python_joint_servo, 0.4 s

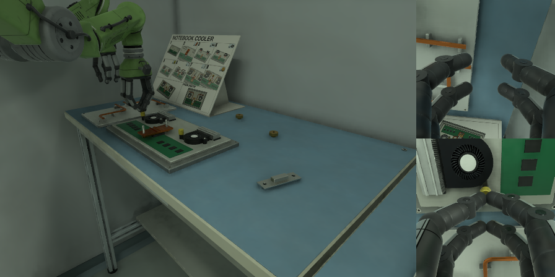R joints -35 3 40 60 134 128 -11, 455 67 53, 0 0 -100, -100 0 0, 0, tips 18 -6 147, 18 8 147, -18 7 147, -18 -7 147. L joints 17 -4 37 85 108 161 8, 460 317 108, 0 0 -100, -12 99 0, 29, tips 18 23 146, 18 -22 147, -18 -23 146, -18 23 146. Torso joints 824. Base. Camera 89 -707 283, 59 70 -39, 76 -65 -1
right.servo_j([-0.614, 0.060, 0.690, 1.039, 2.340, 2.239, -0.187])
right.gripper.move(0.000)
right.move_thumb(0.018, -0.006, 0.147)
right.move_index(0.018, 0.008, 0.147)
right.move_middle(-0.018, 0.007, 0.147)
right.move_ring(-0.018, -0.007, 0.147)
left.servo_j([0.304, -0.078, 0.642, 1.491, 1.891, 2.815, 0.139])
left.gripper.move(0.029)
left.move_thumb(0.018, 0.023, 0.146)
left.move_index(0.018, -0.022, 0.147)
left.move_middle(-0.018, -0.023, 0.146)
left.move_ring(-0.018, 0.023, 0.146)
torso.move(0.824)
base.move(0.000, 0.000, 0.000)

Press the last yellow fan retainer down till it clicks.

right.servo_j([-0.612, 0.072, 0.660, 1.033, 2.364, 2.202, -0.167])
right.move_thumb(0.018, 0.003, 0.143)
right.move_index(0.018, -0.002, 0.142)
right.move_middle(-0.018, -0.002, 0.142)
right.move_ring(-0.018, 0.002, 0.142)
left.servo_j([0.303, -0.072, 0.638, 1.488, 1.893, 2.813, 0.142])
left.move_index(0.018, -0.023, 0.147)
left.move_middle(-0.018, -0.022, 0.146)
